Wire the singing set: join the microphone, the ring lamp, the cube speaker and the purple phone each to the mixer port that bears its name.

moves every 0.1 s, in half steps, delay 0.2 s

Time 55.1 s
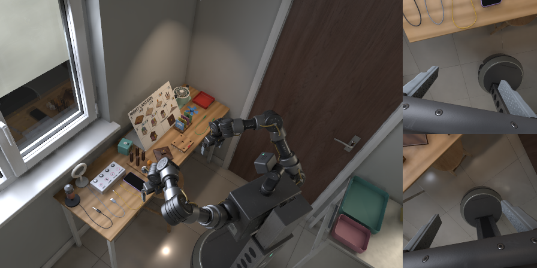C549 R574870535500600500585500553110e641792533 L498874455500600500585500553110e523794397

hold
B500500503
B500500510
B500500519
B500500529
L499500496 B500500539
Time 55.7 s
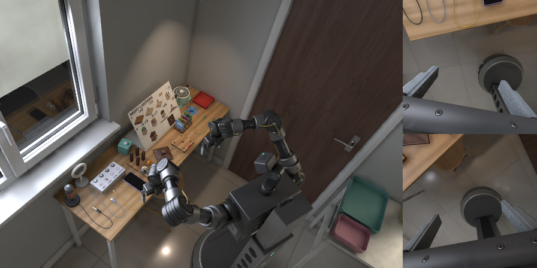C549 R572870533500600500583500555110e638792533 L498874451500600500583500555110e524794394

R498500498 B500500548
B500500556
B500500563
B500500569
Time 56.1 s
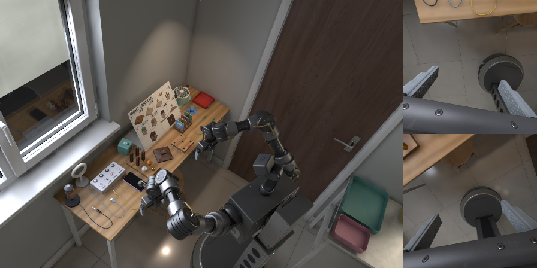C549 R560870522500600500575500566110e626793531 L498874431500600500575500566110e532794377

R500498498 L502500498 B500500574
B500500578
B500500581
L500498498 B500500582
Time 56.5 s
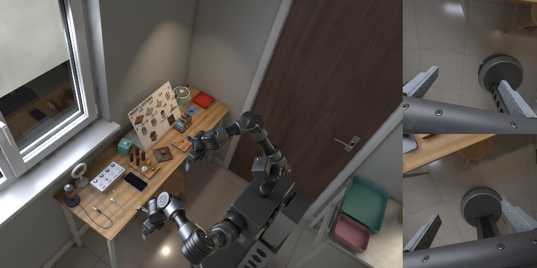C549 R546870502500600500559500580110e608792525 L505874400500600500559500580110e549794355

R500500500 B500500583
B500500583
B500500581
B500500578
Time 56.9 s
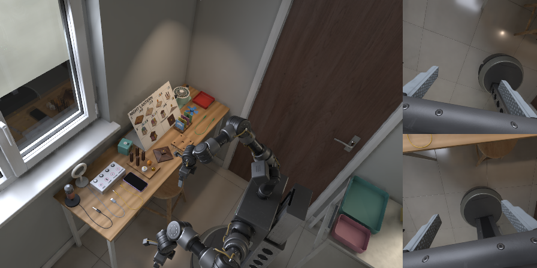C549 R535870476500600500538500592110e590793513 L520874367500600500538500592110e574794334

B500500572
B500500568
L500500502 B500500561
L500500502 B500500553
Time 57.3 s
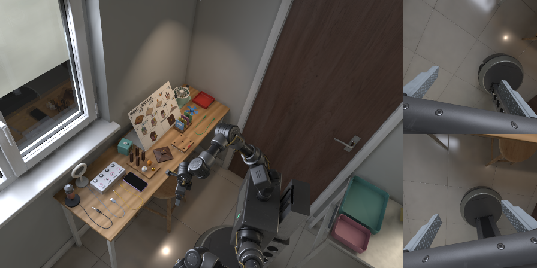C549 R531870451500600500517500599110e577793500 L540874341500600500517500599110e600794321

B500500545
B500500536
R499500504 L499498504 B500500527
B500500518
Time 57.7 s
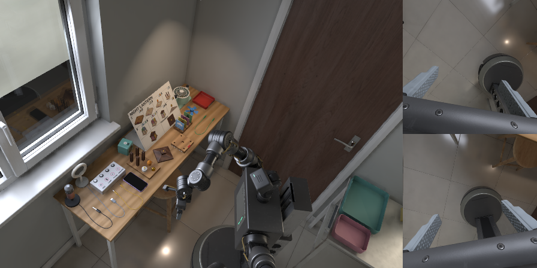C549 R531870434500600500502500600110e570793490 L556874327500600500502500600110e618794316

R499500504 L497500503
B506500502
B519500499
B533500499
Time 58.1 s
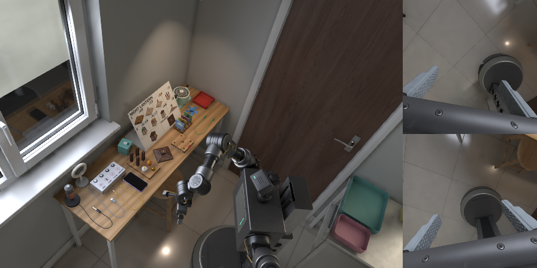C549 R531870432500600500500500600110e568793488 L559874325500600500500500600110e621794316

B545500499
B554500500
B560500500
B562500500
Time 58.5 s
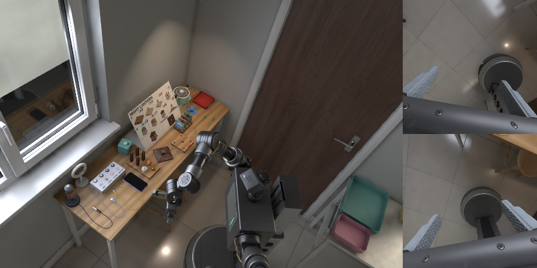C549 R513870432500600500500500600110e550792488 L540874326500600500500500600110e603794316

B560500500
B555500500
B546500499
R504498501 B533500499
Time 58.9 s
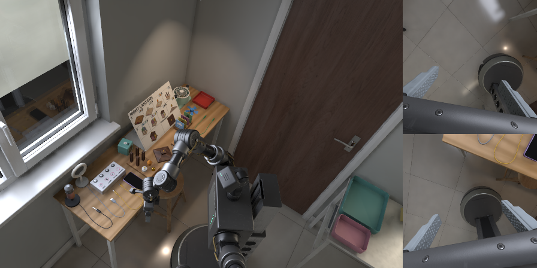C549 R487870432500600500500500600110e525793488 L515874326500600500500500600110e578794316

B519500500
B506500497
B500500487
B499500472
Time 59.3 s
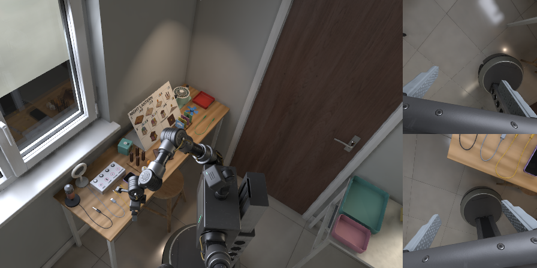C549 R478870433500600500501500600110e515793488 L505875326500600500501500600110e568794316

R497500503 L497500503 B500500457
L493500505 B500500444
R499502506 L495500505 B500500434
B500500429
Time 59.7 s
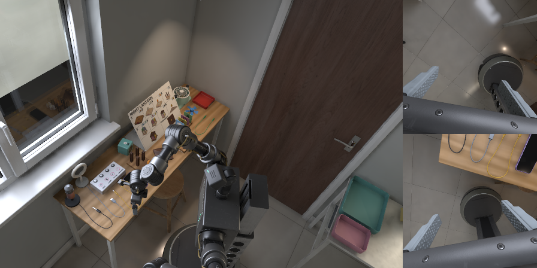C549 R477870446500600500512500599110e521792497 L492874337500600500512500599110e553794320

R503498503 L502498502 B500500426
B500500428
B500500434
B500500442
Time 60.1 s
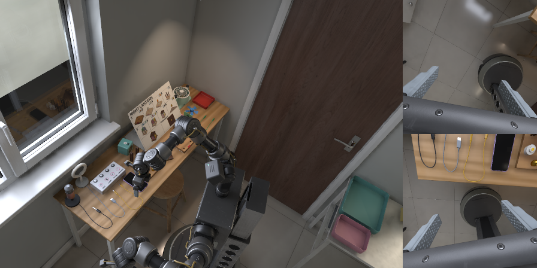C549 R480870471500600500533500595110e533792511 L471874361500600500533500595110e527794331

B500500455
R501500496 L503500497 B500500468
B500500484
R499500496 L501500494
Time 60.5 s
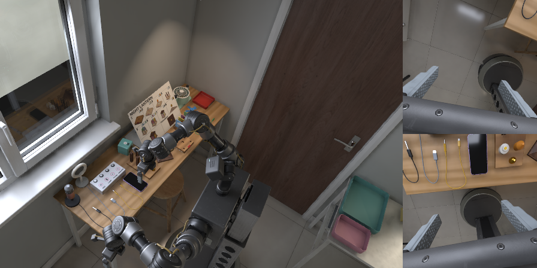C549 R485870486500600500546500589110e543792519 L461874379500600500546500589110e512794341

hold
hold
hold
hold
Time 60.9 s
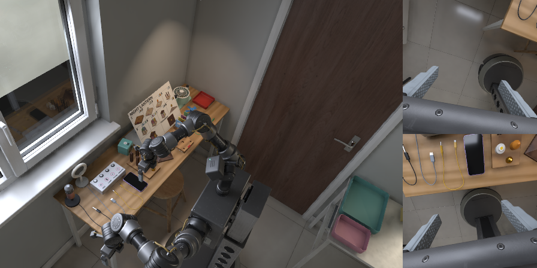C549 R485870486500600500546500589110e544792519 L460874379500600500546500589110e511794341

R500498500 L500498500
R500488500e500488500 L500488500e500488500
R500472500e500472500 L500472500e500472500
R500454500e502456500 L502454500e502456500
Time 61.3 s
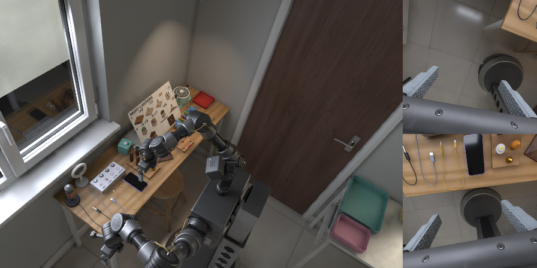C549 R485869486500600500546500589110e544792518 L460874379500600500546500589110e511793341

R502444500e503450497 L502444500e503450503
R502444500e503450497 L502444500e503450503
R500450500e502454498 L500450500e502452502
R500456500e500454500 L500456500e500454500
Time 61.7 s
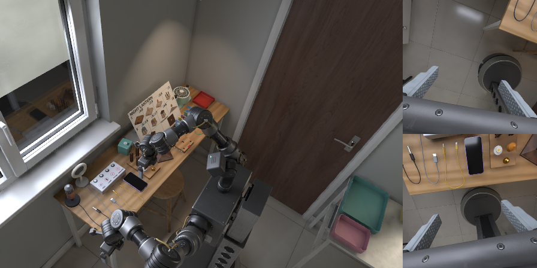C549 R485859486500600500546500589110e544783518 L460863379500600500546500589110e512784342

R500458500e498456502 L500458500e498456500
R500464500e495458505 L500464500e495460497
R500480500 L500480500
hold
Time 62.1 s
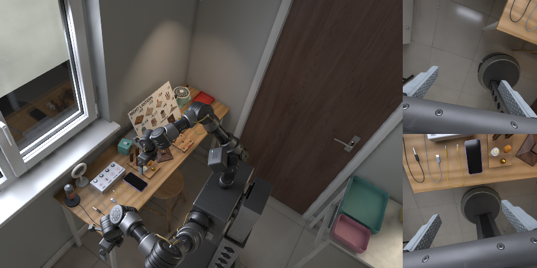C549 R485850486500600500546500589110e544774518 L460854379500600500546500589110e512775342

hold
hold
hold
hold
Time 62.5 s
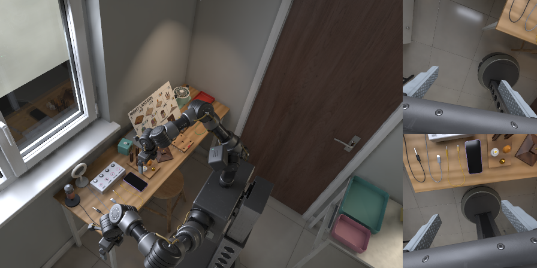C549 R485850486500600500546500589110e544773518 L460854379500600500546500589110e511774341

hold
L497504493502502502500
L493510484503506503500
L489520475507510506500
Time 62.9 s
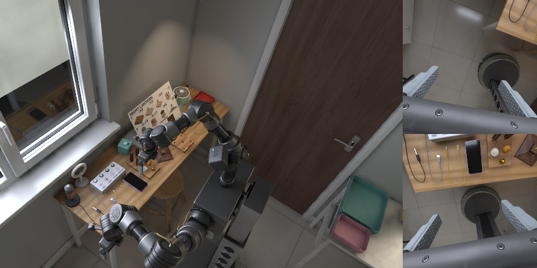C549 R485850486500600500546500589110e544773518 L460854378500600500547500588110e512775341

L487528466509514508500
L484540460510518512500
L481550457512522513500
L478562458511526515500
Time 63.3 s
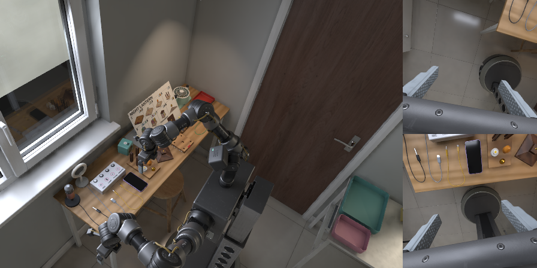C549 R485850486500600500546500589110e544773518 L457860372495600506555498584110e513782332

L477574464511530517500
L474588476510536519500e494600435
L473600492508542520500e484614441
L471610510506548522500e474626449
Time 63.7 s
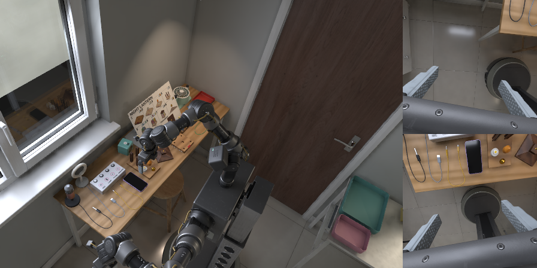C549 R485850486500600500546500589110e544773518 L453874365486598516571498571110e514798319

L470616532505554524500e467632464
L471616557502560527500e455636482
R502500502 L470612583498566530500e441636499
L470602608495572534500
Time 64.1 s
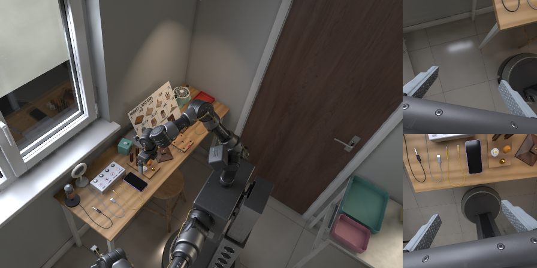C549 R485850486500600500546500589110e543773519 L447897370479594527591508541110e507824312

L470590629490576537500
L475576646487580540500e409610560
L478558659482584543500e401592579
L481536664479586549500e400564593
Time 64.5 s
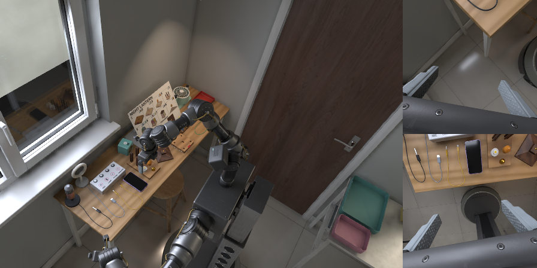C549 R485850486500600500546500589110e543772519 L441916394473590534594532491110e491848319

L488522659474586552500e404546604
L493508648470586555500e411524610
L495496636465584558500e418506615
L496484624463580559500e426488617
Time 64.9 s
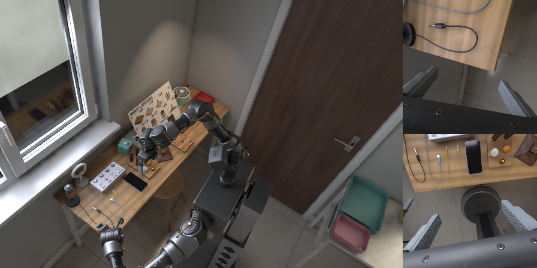C549 R485850486500600500546500589110e544773518 L438921425464585538557552436110e472858339

L498476612463574559500e435476613
L497470598463568559500e447466605
L496464583463560556500e458460599
L495462571466552552500e466456589
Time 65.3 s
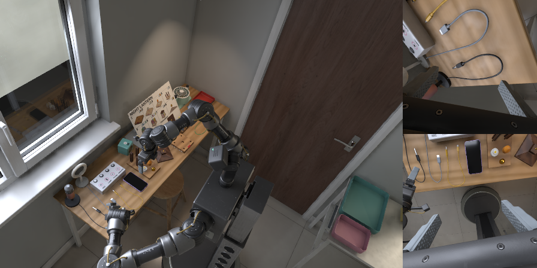C549 R485850486500600500546500589110e544773518 L437917448451578539494542409110e459854361

L498464559469544547500e475458578
L498466549473538539500e482460564
L498470538479530532500e489466551
L498480526485520523500
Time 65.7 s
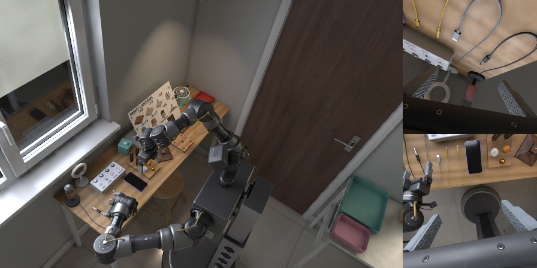C549 R485850486500600500546500589110e543772519 L436910460440569541455513411110e453846377

L499486514490512516500
L499492506
hold
hold
